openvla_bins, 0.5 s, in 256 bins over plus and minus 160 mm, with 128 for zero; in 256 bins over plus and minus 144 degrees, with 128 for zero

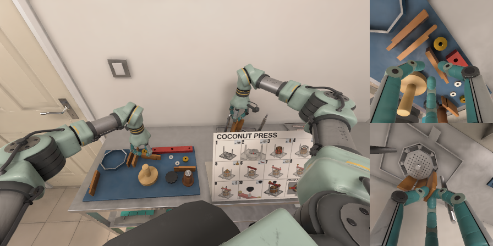R 273 -22 729, 5 75 66, -100 2 6, 3, tips 0 -13 147, 4 5 146, -8 5 144. L -201 143 677, 1 75 66, 15 -65 74, 29, tips 0 23 147, 20 -11 147, -20 -11 146. Base. Head -24 41. Camera 632, 0 -75 -67

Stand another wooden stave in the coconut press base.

128 131 131 128 128 128 0 128 128 128 128 128 128 128 128 128 128 128 128 128 128 128 52 128 128 128 128 128 128 128 128 128 128 128 128 128 128
